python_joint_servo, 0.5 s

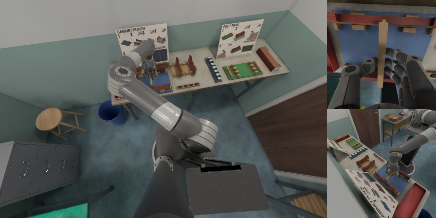R joints -60 75 -66 86 52 81 38, 642 236 114, 0 5 -100, 14 -99 -5, 12, tips 0 -18 175, 30 17 178, 0 17 178, -30 17 178. Torso joints 880. Base. Camera -3 154 904, 37 -2 -93, -6 -100 0
arm.servo_j([-1.047, 1.316, -1.151, 1.500, 0.908, 1.420, 0.665])
arm.gripper.move(0.012)
arm.move_thumb(0.000, -0.018, 0.175)
arm.move_index(0.030, 0.017, 0.178)
arm.move_middle(0.000, 0.017, 0.178)
arm.move_ring(-0.030, 0.017, 0.178)
torso.move(0.880)
base.move(0.000, 0.000, 0.000)

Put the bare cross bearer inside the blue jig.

arm.servo_j([-1.023, 1.377, -1.111, 1.479, 0.984, 1.385, 0.647])
arm.gripper.move(0.000)
arm.move_thumb(0.000, 0.005, 0.165)
arm.move_index(0.030, 0.000, 0.171)
arm.move_middle(0.000, 0.003, 0.172)
arm.move_ring(-0.030, 0.001, 0.172)
